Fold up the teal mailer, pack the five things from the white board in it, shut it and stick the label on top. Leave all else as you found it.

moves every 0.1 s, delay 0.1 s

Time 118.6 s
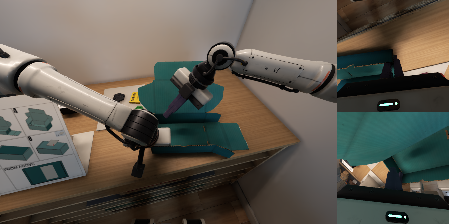C548 R497595331448585498567540437000e600540294 L487618312499594534400500497009e421521301 E500549

R473522502
R490517501501500501500
R500512501
R503510501
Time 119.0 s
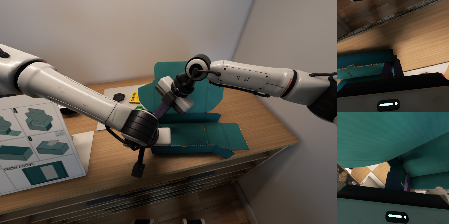C549 R487603332447585499567541437000e590544299 L487618312499594534400500497009e421521301 E500549

R503511500
R504514500
R505517500
R506521500
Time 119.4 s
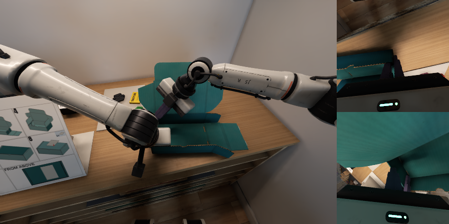C548 R487603332445583499565543438000e591545299 L487618313499594534400500497009e421521302 E500549

R506522500
R506522500
L500500500500500500504
hold
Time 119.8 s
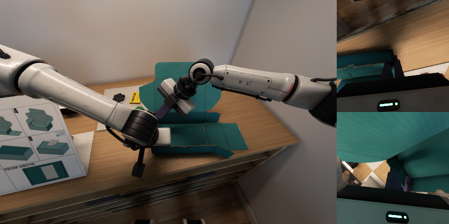C548 R487604332444583499565544438000e592546298 L487618313499594534400500497009e421521302 E500549

hold
hold
L500500500500500500514
L500500500500500500504
hold
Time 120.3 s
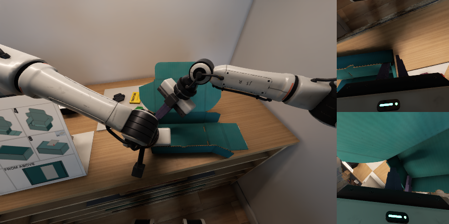C548 R487604333443582499565544438000e592546298 L487618313499594534400500497023e421521302 E500549

hold
hold
hold
L500501501
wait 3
R502506500
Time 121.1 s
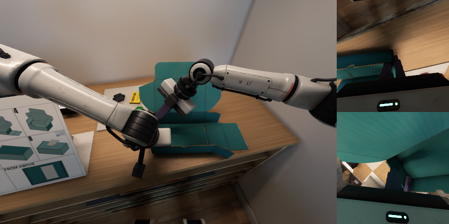C548 R487604333444583499565544438000e592546298 L487618313499594534400500497013e421521302 E500549

R500494500 L500501501500500499494
R497491500
hold
hold
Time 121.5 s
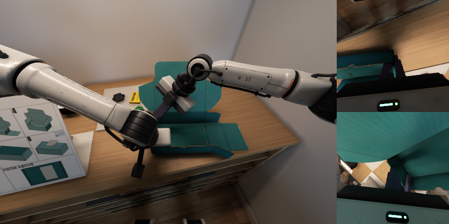C549 R487602332447584499566541437000e590544299 L487618312500594534400501497011e421521301 E500549

R501500500 L500500501
hold
L500500500500500500497
hold
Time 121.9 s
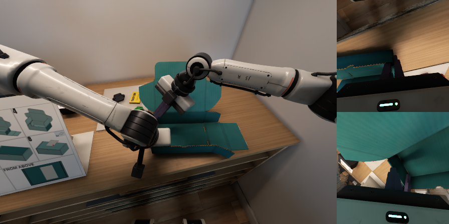C549 R487601332447585499566541437000e590543299 L487618312499594534400500497009e421521301 E500549

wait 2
R500501500
R501506500
R501510500
R501510500
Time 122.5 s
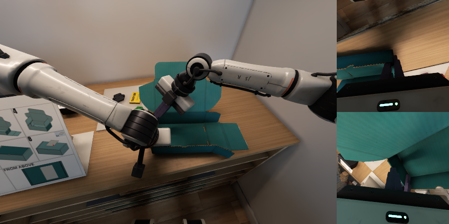C549 R487602332447585499567541437000e590544299 L487618312499594534400500497009e421521301 E500549

R502509500
R503513500
R503516501
R504520501 L500499500500500500500
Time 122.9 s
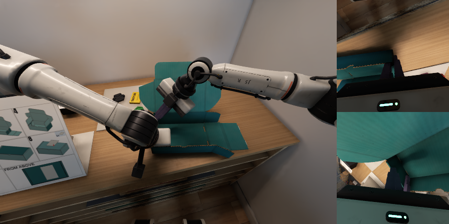C548 R487604332445584499566542438000e591545299 L487618313499594534400500497009e421522302 E500549

R505523501
hold
hold
hold
